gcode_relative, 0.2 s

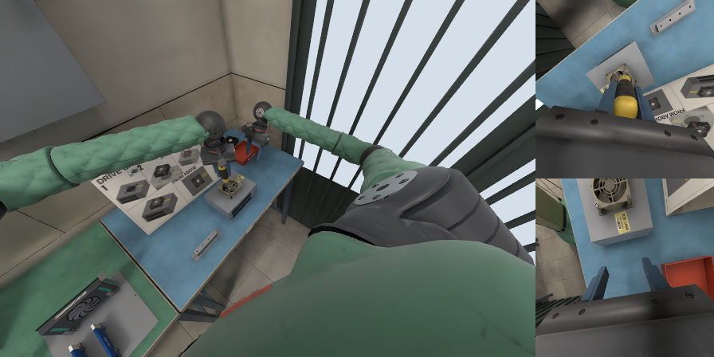R 684 -402 163, -12 41 -91, 96 28 0, 60. L 585 -202 255, -1 0 -100, 47 88 0, 29. Base. Head -38 50. Camera 124 -54 772, 50 -39 -77, -62 -79 0

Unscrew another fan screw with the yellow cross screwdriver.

T2 G91 G1 X-0.1 Y-0.8 Z0.0 A0.3 B0.1 C15.8 S0.0
